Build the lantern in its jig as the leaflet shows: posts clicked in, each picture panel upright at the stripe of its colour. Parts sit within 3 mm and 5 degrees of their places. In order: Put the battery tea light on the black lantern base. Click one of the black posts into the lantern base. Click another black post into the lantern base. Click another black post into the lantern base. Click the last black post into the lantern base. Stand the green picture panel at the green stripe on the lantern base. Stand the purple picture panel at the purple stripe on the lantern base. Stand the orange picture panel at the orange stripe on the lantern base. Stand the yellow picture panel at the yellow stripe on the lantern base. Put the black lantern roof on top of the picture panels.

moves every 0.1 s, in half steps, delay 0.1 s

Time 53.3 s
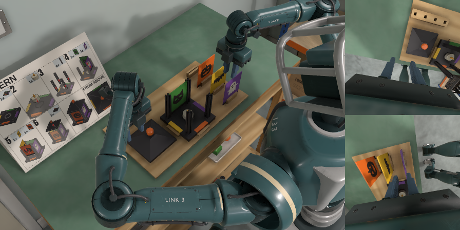C552 R552724474499600501572501431022e623674498 L472716405500600501571499571040e470673330

hold
hold
hold
R500522500
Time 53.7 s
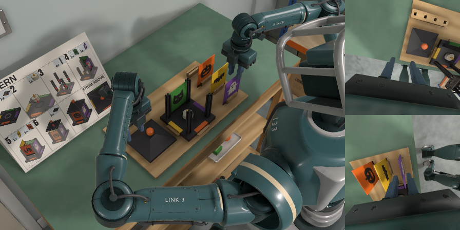C552 R555727475500600501572501431022e627676498 L472716405500600500571499571040e470673330

R501544502
R501550502
R501542502499500498478
R500526500
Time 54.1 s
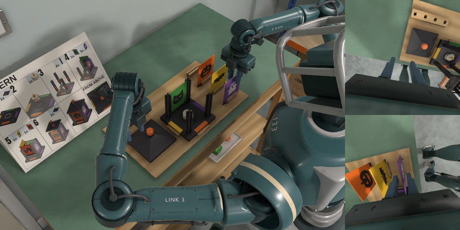C552 R555734475500600501572501431022e627679498 L472716405500600500571499571040e470673331

R498510501
hold
hold
hold
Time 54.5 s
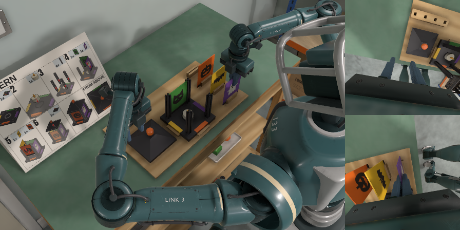C552 R555737475501600500572500431003e627680498 L472716405500600500571499571040e470673331

hold
R500472500
R500440500500498500500
R500412500500486500500
R500398500500476500500e497452495
